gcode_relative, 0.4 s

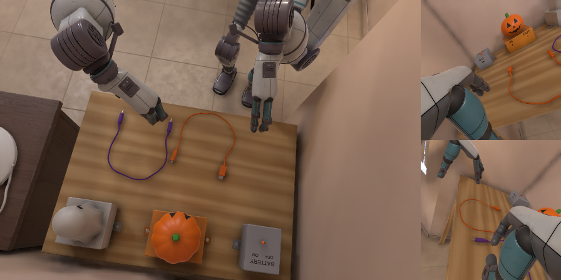R 701 -165 70, 0 5 -100, 20 98 5, 9, tips 24 38 134, 26 79 135, 8 54 93. L 543 101 62, 15 8 -99, -87 -46 -17, 119, tips 21 14 152, 30 -130 154, 6 -130 154. Base. Camera 935 65 793, -31 -5 -95, -41 91 9

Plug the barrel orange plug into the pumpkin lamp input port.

T1 G91 G1 X53.1 Y64.8 Z-20.6 A0.1 B0.0 C10.2 S8.8
T2 G91 G1 X-0.3 Y-0.4 Z-0.2
